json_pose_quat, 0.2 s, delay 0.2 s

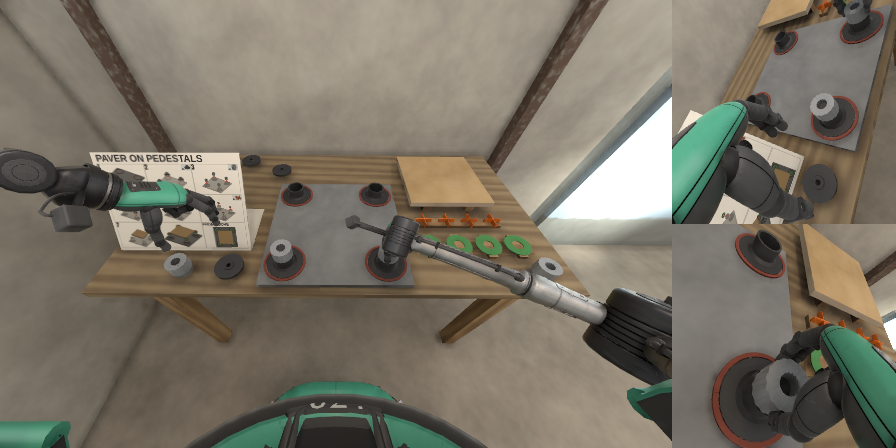R 467 -147 65, 1 1 -100, 91 -41 1, 49, tips 8 15 123, 25 78 125, 8 81 125, -10 42 56, -22 42 51. L 399 299 232, 0 0 -100, -71 70 -1, 84, tips 15 2 124, 23 -96 126, 6 -96 125, -10 -40 66, -21 -39 59. Base. Head 0 45. Camera 106 1 586, 66 0 -75, 0 -100 0
{"right": {"position": [0.467, -0.147, 0.065], "rotation": [0.001, 0.840, 0.542, 0.007], "gripper": 0.049, "thumb": [0.008, 0.015, 0.123], "index": [0.025, 0.078, 0.125], "middle": [0.008, 0.081, 0.125], "ring": [-0.010, 0.042, 0.056], "little": [-0.022, 0.042, 0.051]}, "left": {"position": [0.399, 0.299, 0.232], "rotation": [0.001, -0.386, 0.922, -0.003], "gripper": 0.084, "thumb": [0.015, 0.002, 0.124], "index": [0.023, -0.096, 0.126], "middle": [0.006, -0.096, 0.125], "ring": [-0.010, -0.040, 0.066], "little": [-0.021, -0.039, 0.059]}, "base": [0.000, 0.000, 0.000], "head": [-0.001, 0.785]}

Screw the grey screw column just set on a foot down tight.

{"right": {"position": [0.466, -0.149, 0.055], "rotation": [0.000, 0.894, 0.449, 0.000], "gripper": 0.034, "thumb": [0.017, 0.048, 0.116], "index": [0.022, 0.062, 0.122], "middle": [0.006, 0.064, 0.121], "ring": [-0.011, 0.042, 0.056]}, "left": {"position": [0.401, 0.298, 0.232], "rotation": [0.000, -0.386, 0.922, -0.002], "thumb": [0.015, 0.003, 0.124], "middle": [0.006, -0.097, 0.125]}}
